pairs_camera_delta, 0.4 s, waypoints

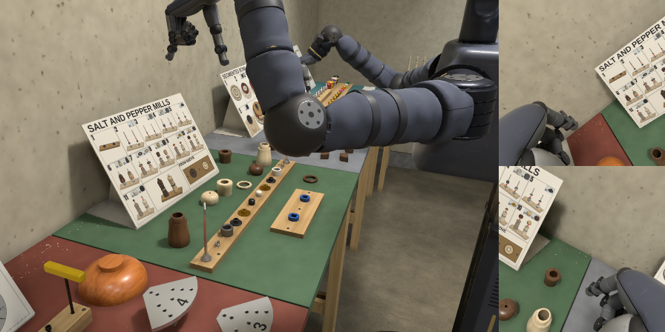R 149 -256 1396, -10 98 17, -93 -15 33, 72, tips 15 -12 123, 15 105 124, 6 43 75, -10 40 68, -22 39 63. L -100 -204 753, -1 92 39, 91 18 -38, 72, tips 15 12 123, 15 -106 124, 6 -43 75, -10 -40 66, -21 -39 60. Base. Camera 579, 2 -92 -39

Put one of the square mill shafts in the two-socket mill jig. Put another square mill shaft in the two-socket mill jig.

R: position x=-1 y=+29 z=+13 grip=-25 thumb thumb_x=+0 thumb_y=+17 thumb_z=+0 index index_x=+0 index_y=-20 index_z=-5 middle middle_x=+0 middle_y=+0 middle_z=+0 ring ring_x=+0 ring_y=+0 ring_z=-2 little little_x=+1 little_y=+0 little_z=-3 | L: position x=-1 y=+34 z=+12 rotation rx=+1.1 ry=-0.3 rz=-0.5 grip=-24 thumb thumb_x=+0 thumb_y=-17 thumb_z=+0 index index_x=+0 index_y=+18 index_z=-3 middle middle_x=+0 middle_y=+0 middle_z=+0 ring ring_x=+0 ring_y=+0 ring_z=+0 little little_x=+0 little_y=+0 little_z=+0 | base forward=+0 left=+0 turn_left=+0.0
